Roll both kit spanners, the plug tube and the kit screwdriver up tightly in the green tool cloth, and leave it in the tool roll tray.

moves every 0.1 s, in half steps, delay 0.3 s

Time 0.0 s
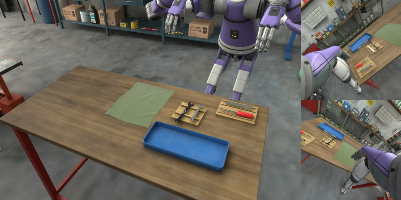C537 R532598530500600500445500417096t515488623i521606624m504606625r487607622e504594596 L610592466500600500555500584096t515512623i521394624m504394625r487393622e679594481

hold
B501499500
B505495500
B510489500
B516484500
B520479500
B524475500
B527471500
B530468500
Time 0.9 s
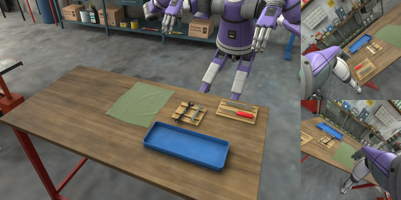C537 R525598529500600500445500417096t515488623i521606624m504606625r487607622e495594594 L603592464500600500555500583096t515512623i521394624m504394625r487393622e670594479

B532467500
B534465500
B535464500
B534465500
B533465500
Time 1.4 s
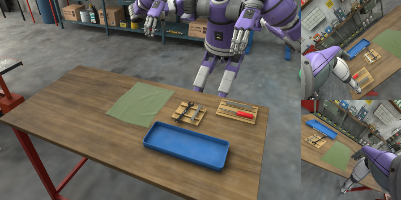C537 R502598525500600500445500416096t515488623i521606624m504606625r487607622e471594590 L580592460500600500555500583096t515512623i521394624m504394625r487393622e646594475

B531467500
B529469500
B526473500
B523477500
B518481500
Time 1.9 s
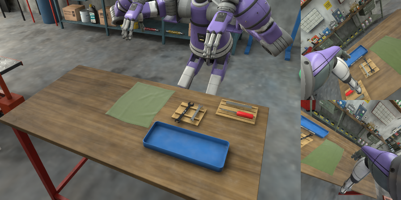C537 R478598520500600500445500416096t515488623i521606624m504606625r487607622e450594586 L556592456500600500555500583096t515512623i521394624m504394625r487393622e625594471

B514485500
B509491500
hold
hold
hold
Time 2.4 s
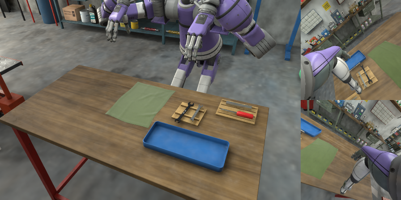C537 R460598517500600500445500416096t515488623i521606624m504606625r487607622e433594583 L538592453500600500555500583096t515512623i521394624m504394625r487393622e607594468

hold
hold
hold
hold
hold
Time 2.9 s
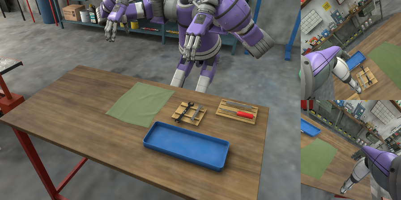C537 R460598517500600500445500416096t515488623i521606624m504606625r487607622e433594583 L539592452500600500555500583096t515512623i521394624m504394625r487393622e607594467

Lr500501500
Li501500500m501500500r500518501
Li502500500r500547490
Li502500500m502500500r502562461
Lr503542450
Lr502516458
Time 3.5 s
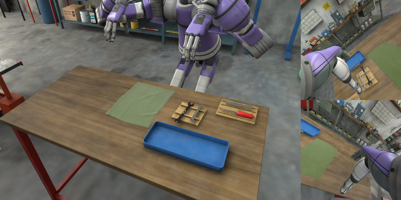C537 R460598517500600500445500416096t515488623i521606624m504606625r487607622e433594583 L538592452500600500555500583096t515512623i522395624m505394625r487406623e607594467

Lr501502481
hold
Rt500502501i500498501m500498500r500498500 Lt500498501i500505501m500502500r500500498
R495504497t500507501i500493501m500492500r500492500 L498508499500508500500t500493501i500511501m500508500e512498503
R491508492t500511501i500489501m500488500r500488500e497496512 L496518495500516500500t500489501i501514501m500512500e531496508
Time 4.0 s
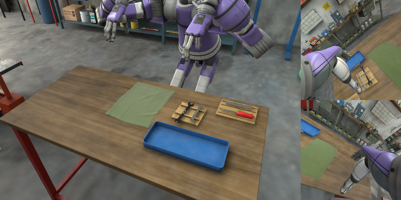C537 R460598517500600500445500416096t515488623i521606624m504606625r487607622e433594583 L539592452500600500555500583096t515512623i523394624m506394625r490460567e607594467

R485512486500498500500t500513500i500487500m500488500r500488500e496490521 L495530492500526500500t500488501i501512500m500512500e543496511
R480514483t500512500i500489500m500488500r500488500e495490523 L494538491500534500500t500488500i500511500m500512500e542504513
R474522478500496500500t500512500i500489500m500488500r500488500e496494524 L495540490500536500500t500488500i500511500m500512500e535514513
R470526476t500514500i500488500m500488500r500488500e498502518 L495540490502536501500t500488500i500511500m500512500
R469528475500496500500t500513500i500489500m500488500r500488500 L495540490501536503500t500488500i500512500m500512500
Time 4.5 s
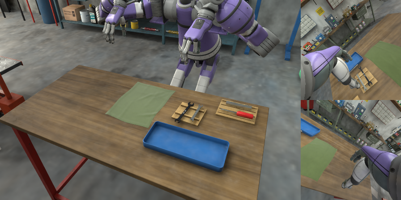C537 R457600514500600500446500416072t515504624i521590625m504591625r488591622e432592586 L537598451500600500570500572071t515498625i524413626m506409625r490460566e615594470

R468528472t500511500i500488500m500488500r500488500 L496542488499538502500t500490500i500512500m500512500
R470526473497496501500t500508500i500495500m500495500r500495500 L493540488500536500500t500491500i500506500m500512500
R470528473t500502500i500494500m500495500r500495500 L490542489500536500500t500490500i500506500m500505500
R470528473500498500500t500502500m500496500 L492540490500536500500t500497500i500503500m500505500
R471526474500496500500t500502500m500498500 L495540490500536500500t500496500
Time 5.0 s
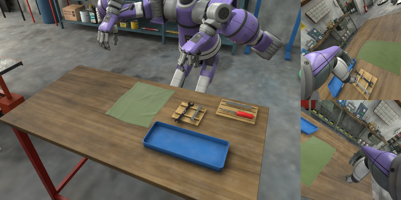C537 R449608507500600500449500414036t515521624i521572626m504573625r488573622e432595588 L536610448500600500590500543036t515480625i524431626m506429625r490460566e619600472

R471528474t501512498i500493499m500497499 L496542488500538500500t500497499i500502499m500502499
R471526474499496502500t500501500i500499500m500499500 L495540490500538500500t500491498i499505499m500504499r500500498
R468526472499496502500i500502500 L495540490500536500500t500499500i500501500m500501500r500500501
R467528474498496499500 L493540488499536502500t500496500i500501500m500502500r500500499
R467528474498496499500 L493542488500538500500t500503501i500497501m500498501r500500501
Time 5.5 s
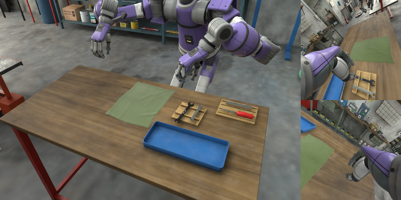C537 R441615500500600500452500412023t516529624i521566625m504569625r488570622e432598587 L534621445500600500600500509022t515472624i524435625m506434625r490460565e618605473

R470526473500496500500 L495540490500538500500i500498500
R470528473 L497540491500536500500
R470528476499496502500 L495542490500536500500t500501500
R473524480 L495542490498536499500
R476520482 L494540491498536499500
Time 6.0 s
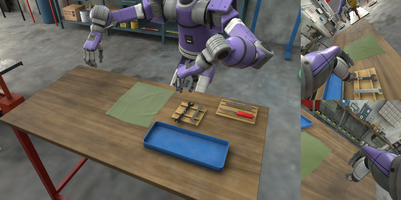C537 R432623492501600501455501411030t515524624i521570625m504569625r488570622e433601584 L532632442500600501596501474023t515473624i523434625m506434626r490460566e611610472

R481514485500498500500 L494530491500530500500
R486510489 L497524493500522500500
R494506494 L498514496500512500500
L500504500
R500500500
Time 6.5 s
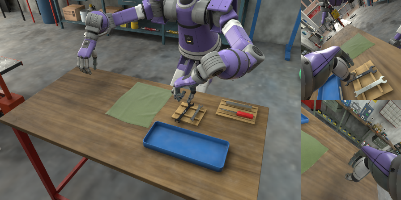C537 R425628488500600500458501409030t515524624i521570625m504569625r488570622e434603581 L531642440500600501584501446024t515473624i524434625m506434626r490460566e602612470

hold
Le504492498
Le510478495
Le517464492
Le517462492
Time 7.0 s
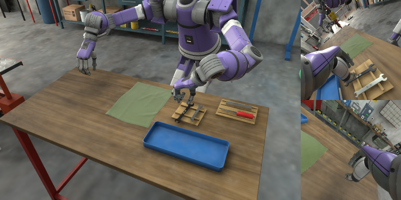C537 R425628487500600500458500409030t515524624i521570625m504569625r488570622e434603581 L531642440500600501584501445024t515473624i524434625m506434626r490460566e602612470

Le514462493
Le513460494
Le510460495
Le508462495
Le505462496
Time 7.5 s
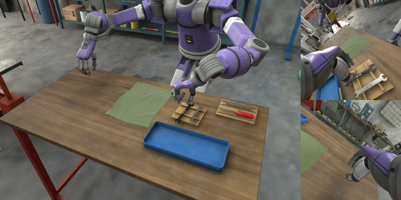C537 R425628487500600500458500409030t515524624i521570625m504569625r488570622e434603581 L531642440500600500584500445024t515473624i524434625m506434626r490460566e605604469

Le504464498
Le502462497
Le499460497
Le497460498
Le494460498
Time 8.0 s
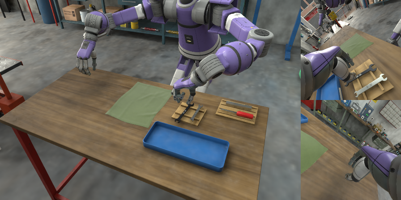C537 R425628487500600500458500409030t515524624i521570625m504569625r488570622e434603581 L531642440500600501584500445024t515473624i524434625m506434626r490460566e607591467

hold
hold
hold
hold
L507520504
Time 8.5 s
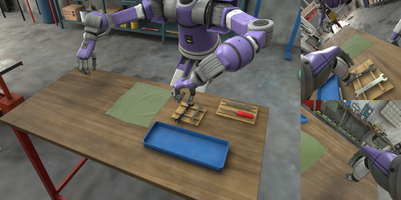C537 R425628487500600500458500409030t515524624i521570625m504569625r488570622e434602581 L531642440500600501584501445024t515473624i524434625m506434626r490460566e607584467

L512542510498502499500
L512548510
L509542508
L506540506
L503534502
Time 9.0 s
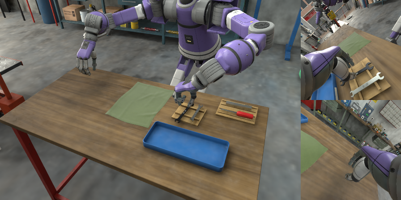C537 R425628487500600500458500409030t515524624i521570625m504569625r488570622e434602581 L533649441500600500583500444024t515473624i524434625m506434626r490460566e609587467

L500518500
hold
hold
hold
Lt500495500i500504500m500506500
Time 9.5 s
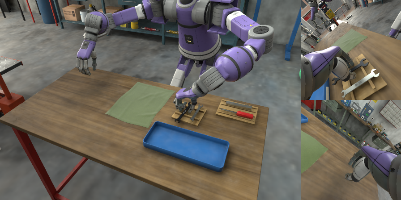C537 R425628487500600500458500409030t515524624i521570625m504569625r488570622e434602581 L534656442500600500583500444024t515473624i524434625m506434626r490460566e609590468

L501500498
Lt500495500i500504500m500506499
Lt500496500i500504500m500506499
Lt500496500i500504500m500505500
Lt500496500i500505500m500504500
Lt500501500i500505500m500499500
Li500505500
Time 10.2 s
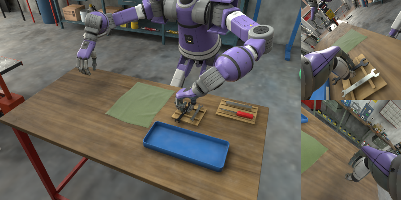C537 R425628487500600500458500409030t515524624i521570625m504569625r488570622e434602581 L534656442500600500583500444012t515467624i524439625m506441625r490460566e609590468

Lt500495499i500501500m500503499
Lt501488497i499501499m500506498r500500498
Lt501486496i499503498m500506498r500500497
Lr500500497
Li499505498m499506498r500500497
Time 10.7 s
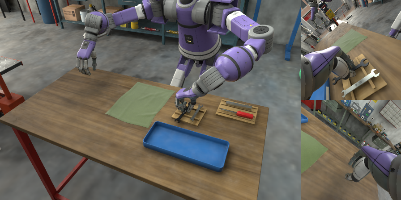C537 R425628487500600500458500409030t515524624i521570625m504569625r488570622e434602581 L534656442500600500583500444008t515467625i524443626m506443625r490460566e609590468

Lt500490497r500500497
Lr500500497
L498488499e500488500
L498466499t501489497m500506497r500499497e503480499
L492450502500498500500e506478502
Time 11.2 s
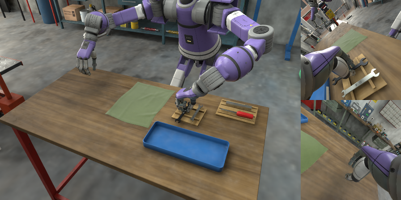C537 R425628487500600500458500409030t515524624i521570625m504569625r488570622e434602581 L534656442500600500583500444006t515465624i524443625m506443626r490460561e609590468

L485448509500492500500e504478500
L476456511500484500500r500499498e505474503
L474476511500472500500
L470490514502464501500
L468500517502462501500
